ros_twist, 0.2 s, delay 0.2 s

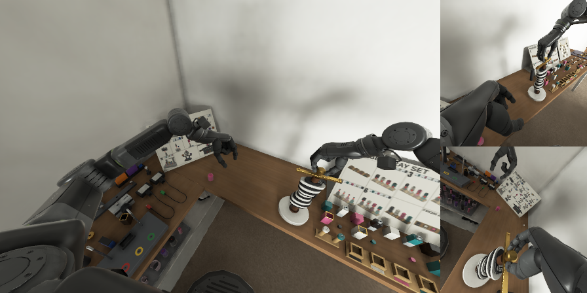R 497 -242 1081, -1 0 -100, 45 89 -1, 20, tips 14 28 125, 24 63 126, 7 63 126, -10 40 65, -21 39 59. L 435 83 1106, -28 -47 -84, -86 52 0, 23, tips 15 -21 125, 15 -73 126, 6 -43 74, -10 -40 66, -21 -39 60. Base. Head 15 41. Camera 74 22 1497, 72 20 -66, 26 -97 0

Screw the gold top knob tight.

right_twist: {linear: {x: -0.002, y: -0.004, z: 0.003}, angular: {x: -0.02, y: 0.01, z: -1.56}}
right_gripper: {position: 0.002}
right_thumb: {thumb_x: 0.000, thumb_y: 0.000, thumb_z: 0.000}
right_index: {index_x: 0.000, index_y: 0.000, index_z: 0.000}
right_middle: {middle_x: 0.000, middle_y: 0.000, middle_z: 0.000}
right_ring: {ring_x: 0.000, ring_y: 0.000, ring_z: -0.009}
right_little: {little_x: 0.003, little_y: 0.000, little_z: -0.009}
left_twist: {linear: {x: 0.000, y: 0.000, z: 0.000}, angular: {x: 0.00, y: 0.00, z: 0.00}}
left_gripper: {position: 0.023}
left_thumb: {thumb_x: 0.000, thumb_y: 0.000, thumb_z: 0.000}
left_index: {index_x: 0.000, index_y: 0.000, index_z: 0.000}
left_middle: {middle_x: 0.000, middle_y: 0.000, middle_z: 0.000}
left_ring: {ring_x: 0.000, ring_y: 0.000, ring_z: 0.000}
left_little: {little_x: 0.000, little_y: 0.000, little_z: 0.000}
cmd_vel: {linear: {x: 0.000, y: 0.000}, angular: {z: 0.00}}
head: {pan: 0.00, tilt: 0.00}
